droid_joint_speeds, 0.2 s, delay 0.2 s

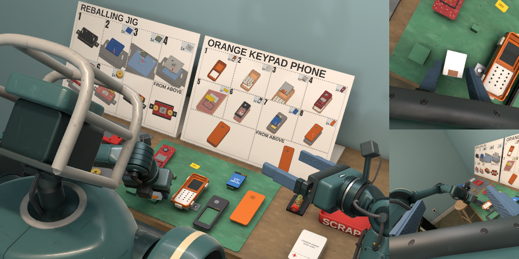R joints 21 40 28 118 -57 88 -9, 364 -255 359, 24 97 -7, 90 -25 -35, 110. L joints 58 32 -76 113 -142 96 89, 459 115 25, 41 11 -91, 28 -96 1, 44. Torso joints 381. Camera -431 -522 1105, 67 39 -63, 49 -87 -1

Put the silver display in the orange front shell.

[0.00, 0.00, 0.00, 0.00, 0.00, 0.00, 0.00, 0.00, 0.00, 0.00, 0.00, 0.00, 0.00, 0.00, 0.00, 0.72, 0.000]
